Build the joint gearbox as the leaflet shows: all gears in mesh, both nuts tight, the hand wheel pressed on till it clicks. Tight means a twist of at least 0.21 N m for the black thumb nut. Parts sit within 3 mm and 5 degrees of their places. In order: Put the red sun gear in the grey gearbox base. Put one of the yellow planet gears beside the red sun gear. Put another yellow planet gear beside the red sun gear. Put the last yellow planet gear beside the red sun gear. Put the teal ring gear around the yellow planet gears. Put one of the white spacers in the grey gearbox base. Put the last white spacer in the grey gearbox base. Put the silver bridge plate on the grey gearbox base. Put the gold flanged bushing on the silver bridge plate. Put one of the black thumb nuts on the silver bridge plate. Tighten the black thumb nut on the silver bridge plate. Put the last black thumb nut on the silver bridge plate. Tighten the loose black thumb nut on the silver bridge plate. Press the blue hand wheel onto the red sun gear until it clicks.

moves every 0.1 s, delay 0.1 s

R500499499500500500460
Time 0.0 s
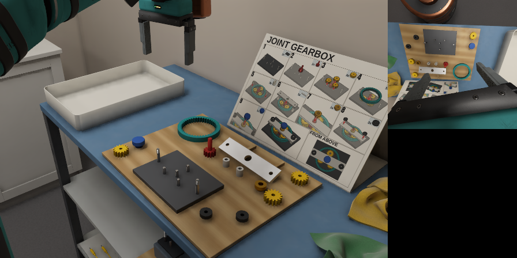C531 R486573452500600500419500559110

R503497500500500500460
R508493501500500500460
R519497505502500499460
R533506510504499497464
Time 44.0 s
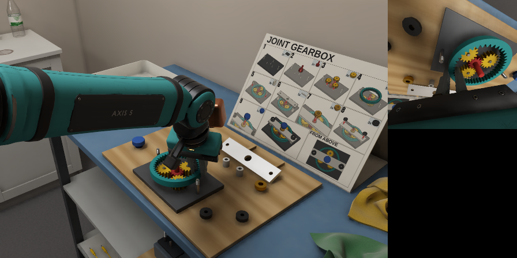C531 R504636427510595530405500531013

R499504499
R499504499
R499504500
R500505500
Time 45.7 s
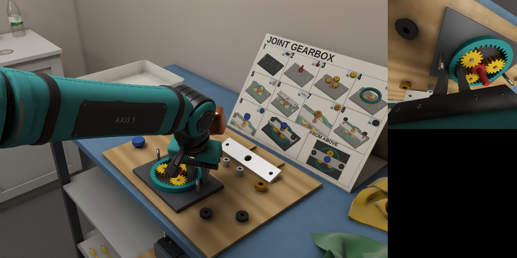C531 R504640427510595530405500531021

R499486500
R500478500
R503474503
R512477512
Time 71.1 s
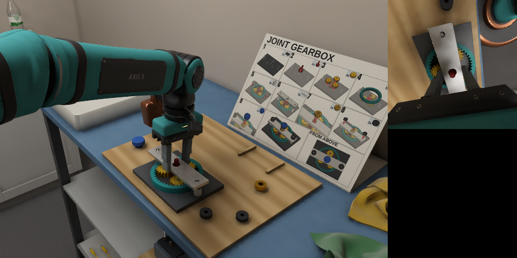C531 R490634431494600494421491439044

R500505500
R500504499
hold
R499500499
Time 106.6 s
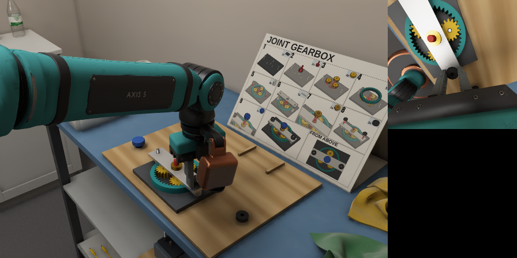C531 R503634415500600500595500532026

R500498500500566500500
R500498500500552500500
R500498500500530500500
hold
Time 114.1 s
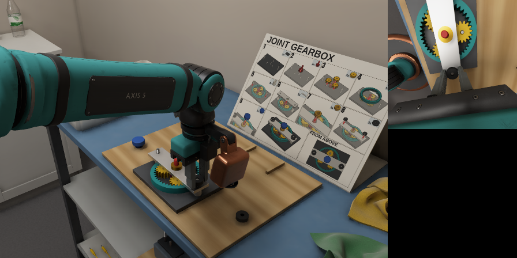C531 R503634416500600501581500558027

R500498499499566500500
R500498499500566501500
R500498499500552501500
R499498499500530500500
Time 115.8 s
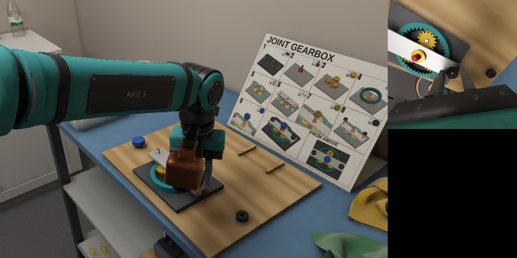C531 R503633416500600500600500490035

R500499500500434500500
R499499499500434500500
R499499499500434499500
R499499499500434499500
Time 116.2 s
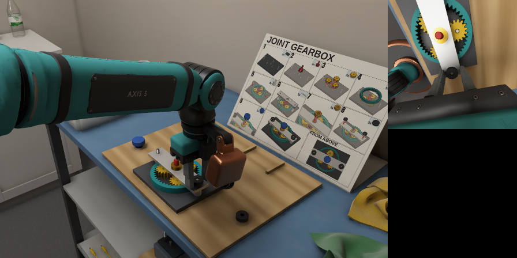C531 R503633416499600500575501566035

R499499499500434499500
R500499499500434500500
R500499499501434500500
R500499500501434500500
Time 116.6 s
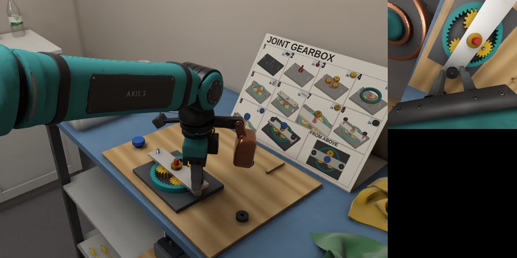C531 R503633416500600499503501600035

R499499499501434500500
R499499499500434500500
R499499499500434500500
R500499500500434500500
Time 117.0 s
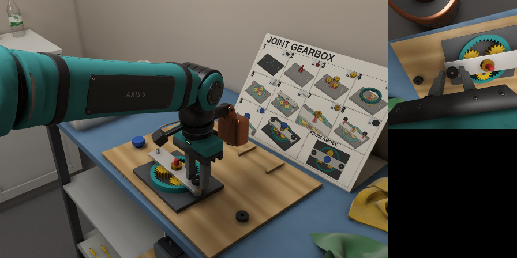C531 R503633416500600500429500570035

R500499500500434500500
R500499499500434500500
R499499499500434500500
R499499499500434500500
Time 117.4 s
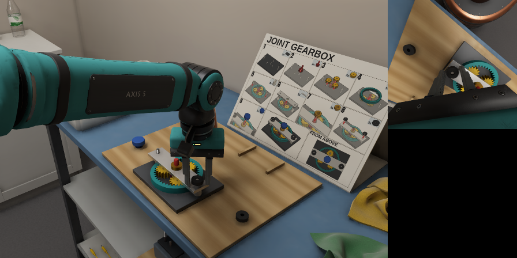C531 R503633416500600500400500495035

R499499500500434500500
R500499500500434501500
R500499499500434501500
R500499499500434500500
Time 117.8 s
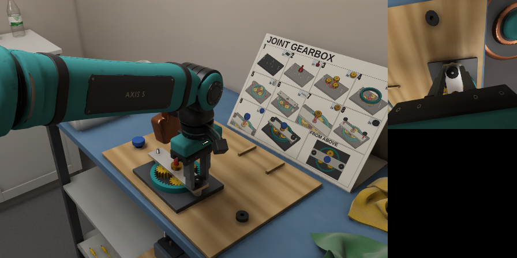C531 R503633416500600500435501424035

R499499499500434500500
R499499499500434500500
R499499500500434500500
R500499500500448500500
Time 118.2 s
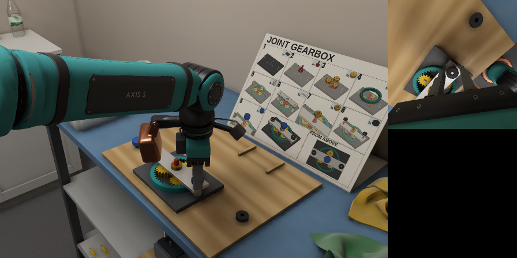C531 R503633416500600501512501401035

R500499499500470500500
R500499499
hold
hold
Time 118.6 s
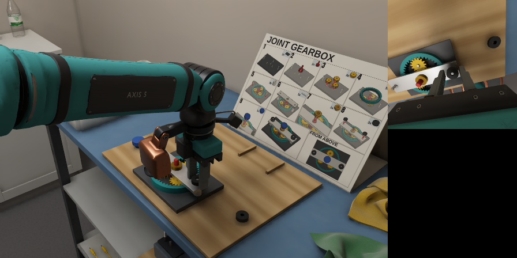C531 R503633416499600501556501417035

R499499499500501499465
hold
hold
hold
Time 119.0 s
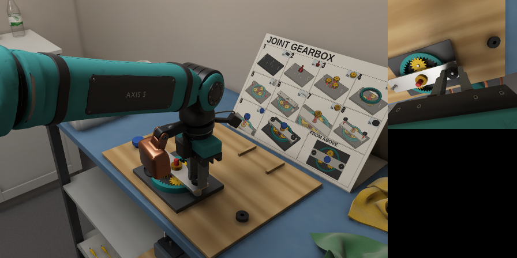C531 R503633416500600501555500417027

hold
R499499499500513500500
R499499499499533501500
R499499499499551501500
R499499499499559501500
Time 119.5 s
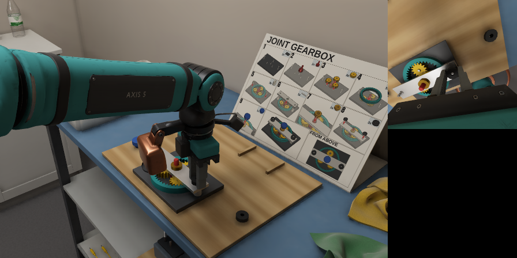C531 R503633416500600500534500406027

R499498500499560500500
R499498500499560500500
R499498500499560500500
R499498500500561500500
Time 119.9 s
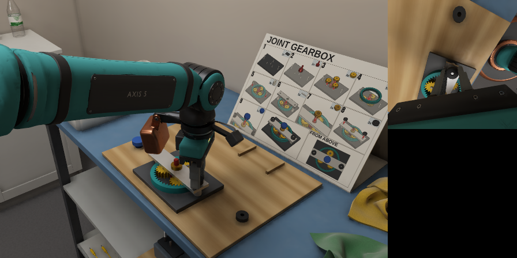C531 R503633415500600500461499408027

R499498500500561501500
R499498500500561501500
R499498500500561501500
R499498500500561500500
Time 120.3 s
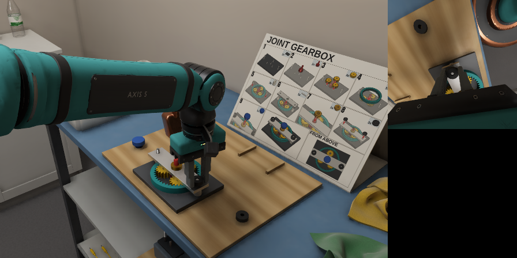C531 R503633415499600500408499460027

R499498500500560500500
R499498500500560500500
R499498500500561501500
R499498500500561501500
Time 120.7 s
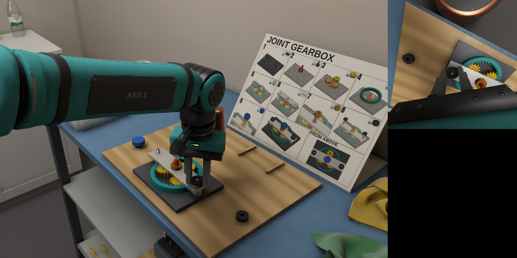C531 R503634415499600500406499533027

R500498500500561501500
R500498500500560500500
R500498500499561500500
R500498500499561500500
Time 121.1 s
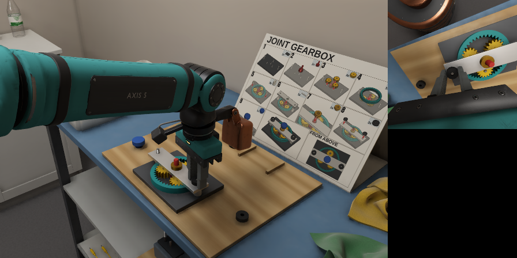C531 R502634416499600501454498589027

R500498500499556500500
R500498500499548500500
R500498500499538500500
R500498500499529500500
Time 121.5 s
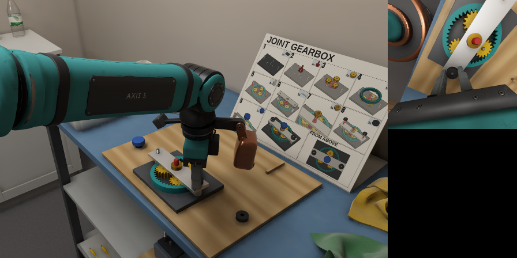C531 R502634416499600501519499598027

R500498500500523500500
R500498500500520500500
R500498500500520500500
R500498500500520500500
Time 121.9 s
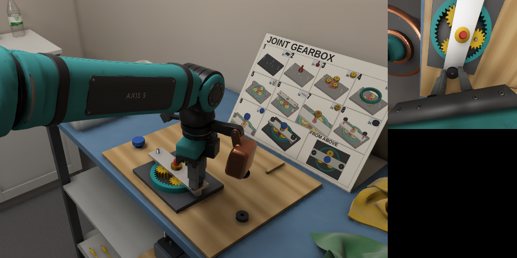C531 R502634416499600501547499588027

R500498500500520500500
R500498500500520500500
R500498500500520500500
R500498500499520500500
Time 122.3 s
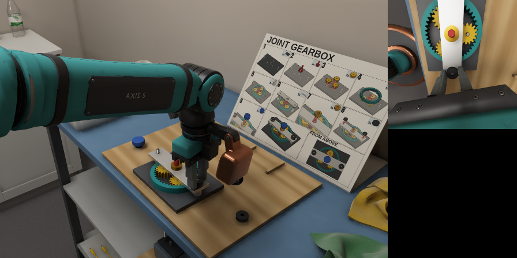C531 R502634416500600501567499574027

R500498500499520501500
R500498500500520500500
R500498500501520500500
R500498500500520500500
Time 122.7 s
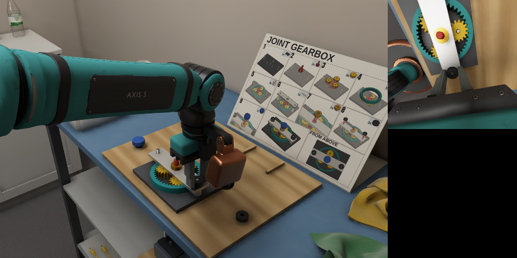C531 R503633416499600501583500556028

R500498500500520500500
R500498499500520500500
R500498499500520500500
R500498499500520500500
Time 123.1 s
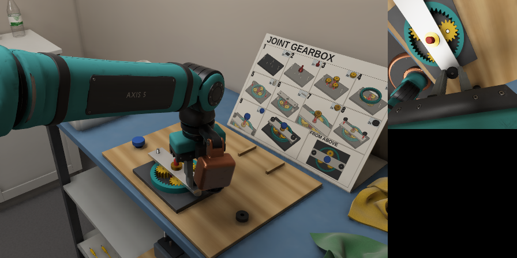C531 R503633416500600501594500534026

R500499500500519500500
R500499500500519500500
R500499500500520500500
R500499500500521500500
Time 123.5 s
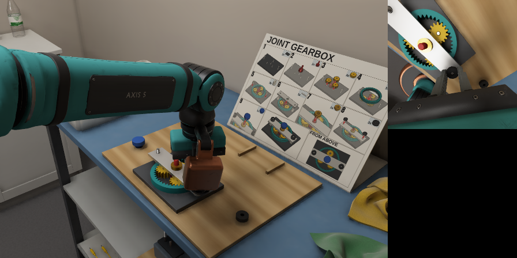C531 R503633416500600501599500511026

R500499500500517500500
hold
R500499499500505500500
hold
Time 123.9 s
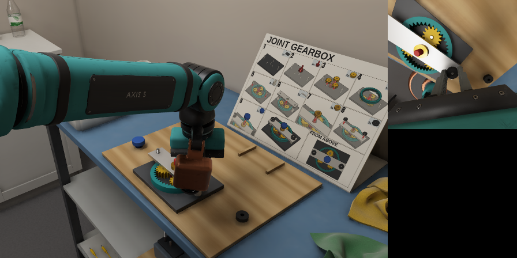C531 R503633416500600501600500495026

hold
R500499499500501500515
R500499499500501500510
hold
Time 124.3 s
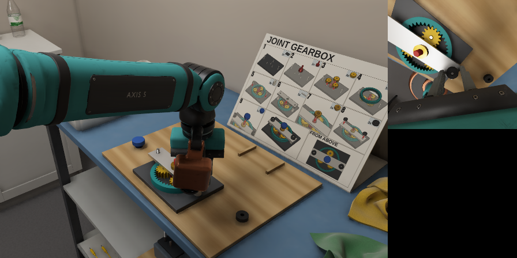C531 R503633416499600501600501494039

hold
R499499500500496500500
R499499500500479500500
R499499500500461500500
